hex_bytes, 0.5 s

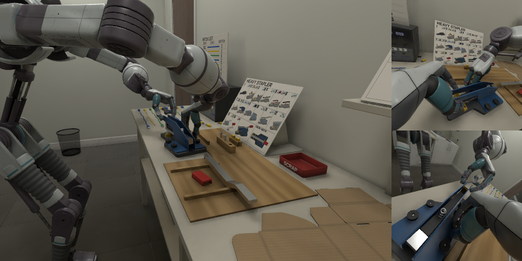R -21 341 1034, -3 100 -1, -66 -1 75, 19, tips 21 36 154, 34 76 155, 9 77 155. L -137 282 1132, 21 71 -67, -95 0 -30, 17, tips 21 -32 153, 23 -84 155, 9 -55 93. Camera 385, 0 30 96, 100 0 0

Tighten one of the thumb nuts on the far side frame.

7FD7FD8017FF80081DFE78148F27BD7EE7A77DC7FA7797D2801800801800800800DC5800800800800800800800800800
